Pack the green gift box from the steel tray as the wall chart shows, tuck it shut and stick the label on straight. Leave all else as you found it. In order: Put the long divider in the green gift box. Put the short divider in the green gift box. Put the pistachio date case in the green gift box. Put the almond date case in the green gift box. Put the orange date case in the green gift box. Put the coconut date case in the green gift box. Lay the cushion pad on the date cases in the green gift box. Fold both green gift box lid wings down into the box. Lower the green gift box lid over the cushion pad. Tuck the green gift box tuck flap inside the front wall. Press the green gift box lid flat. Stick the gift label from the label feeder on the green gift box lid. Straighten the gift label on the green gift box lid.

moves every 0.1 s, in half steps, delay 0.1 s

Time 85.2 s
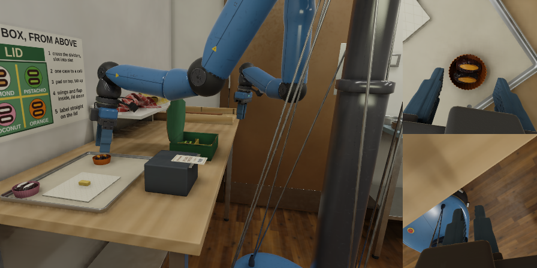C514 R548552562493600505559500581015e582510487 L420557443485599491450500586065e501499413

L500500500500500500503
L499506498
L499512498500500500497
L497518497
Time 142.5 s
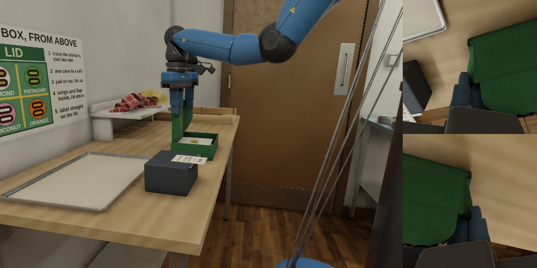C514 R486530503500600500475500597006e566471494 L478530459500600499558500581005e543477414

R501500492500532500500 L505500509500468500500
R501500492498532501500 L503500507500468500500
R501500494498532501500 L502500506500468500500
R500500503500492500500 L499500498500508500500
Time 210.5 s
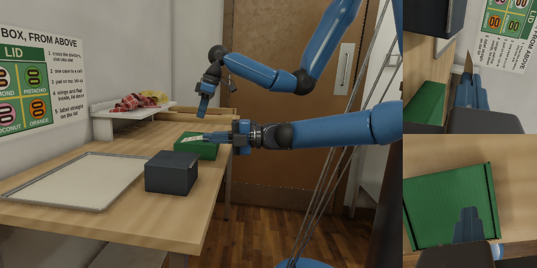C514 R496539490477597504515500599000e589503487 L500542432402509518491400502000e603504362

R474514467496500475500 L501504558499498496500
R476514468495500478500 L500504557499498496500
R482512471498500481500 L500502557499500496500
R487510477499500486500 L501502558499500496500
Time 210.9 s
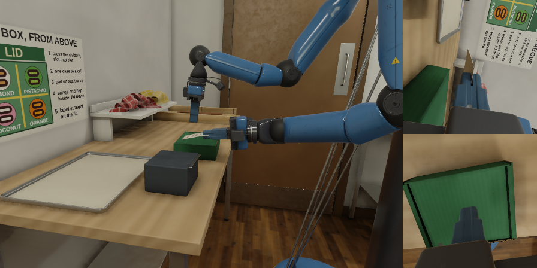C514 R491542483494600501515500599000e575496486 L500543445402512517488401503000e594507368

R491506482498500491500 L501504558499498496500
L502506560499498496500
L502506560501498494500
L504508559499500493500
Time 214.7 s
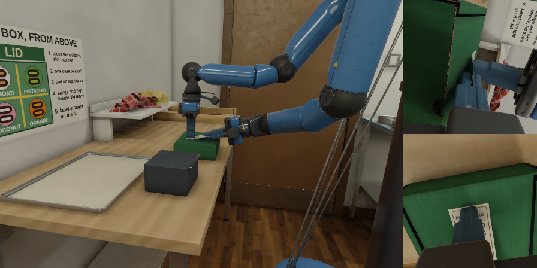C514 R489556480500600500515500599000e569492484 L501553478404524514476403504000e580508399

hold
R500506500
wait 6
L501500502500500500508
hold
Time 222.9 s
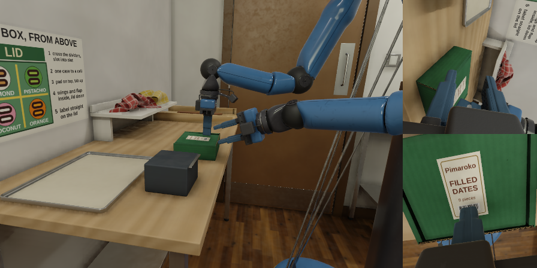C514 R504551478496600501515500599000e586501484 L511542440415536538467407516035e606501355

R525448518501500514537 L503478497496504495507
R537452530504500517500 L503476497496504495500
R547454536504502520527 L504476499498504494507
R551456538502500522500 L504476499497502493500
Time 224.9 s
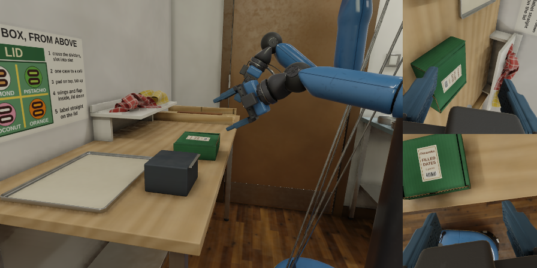C514 R533522496454588508516500599080e629509486 L513527439424550541456413524080e612499355

hold
hold
R500500500
hold
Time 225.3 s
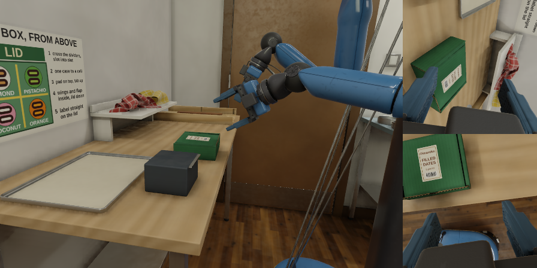C514 R532522496454588508516500599080e629509486 L513527438424550541456413524080e612499355

hold
hold
hold
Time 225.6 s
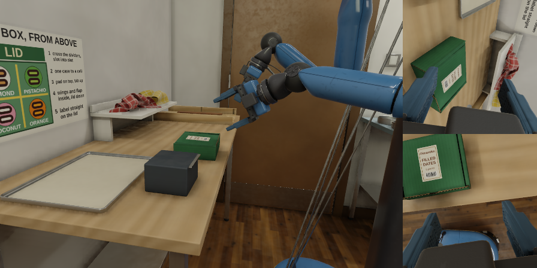C514 R532522496454588508516500599080e629509486 L513527438424550541456413524080e612499355

hold
hold
hold
hold
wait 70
done
